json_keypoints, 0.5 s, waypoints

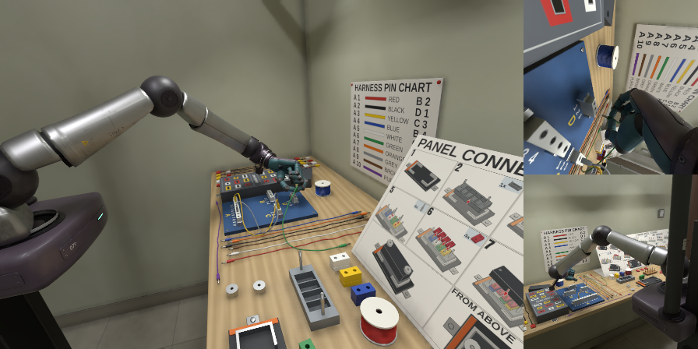R 680 192 65, 0 -82 -58, 100 0 0, 0, tips 16 41 105, 20 57 107, 6 45 63, -10 43 56, -22 41 51. Base. Camera 482 -495 405, 13 93 -35, 98 -18 -12
{"arm": {"points": [680.6, 290.3, 134.2, 670.5, 192.1, 65.2, 690.5, 192.1, 65.1], "thumb": [16.3, 41.1, 105.3], "index": [19.6, 57.4, 106.8], "middle": [6.4, 45.4, 62.8], "ring": [-10.1, 43.0, 55.9], "little": [-21.8, 41.3, 51.1]}, "base": [0.0, 0.0, 0.000]}

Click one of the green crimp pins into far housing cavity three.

{"arm": {"points": [680.0, 294.3, 120.4, 669.8, 196.1, 51.5, 689.8, 196.1, 51.4], "thumb": [18.1, 57.0, 94.3], "index": [21.5, 42.4, 96.9], "middle": [6.4, 45.5, 62.8], "ring": [-10.2, 43.3, 55.6], "little": [-21.1, 40.4, 52.0]}}
